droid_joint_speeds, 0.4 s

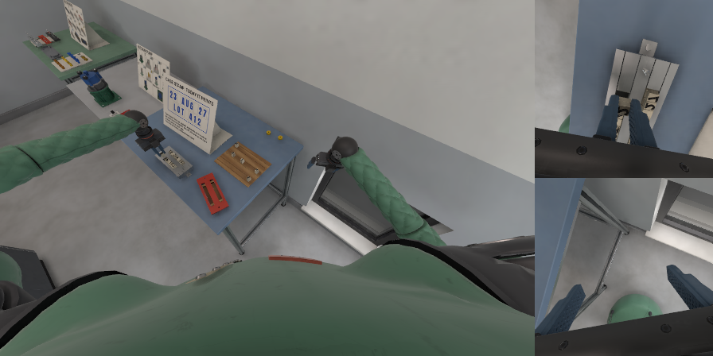R joints 0 39 -14 126 35 -92 44, 583 -308 107, 28 8 -96, -18 -98 -13, 110. L joints 62 58 -84 85 76 -71 -107, 788 490 70, 0 0 -100, 70 -72 0, 15. Torso joints 914. Base. Camera 130 -4 798, 52 -5 -85, -10 -99 0

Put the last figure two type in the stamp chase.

[0.00, 0.00, 0.00, 0.00, 0.00, 0.00, 0.00, 0.00, -0.02, 0.00, -0.01, -0.03, 0.01, 0.05, -0.05, 0.91, 0.001, 0.000, 0.000, 0.000]
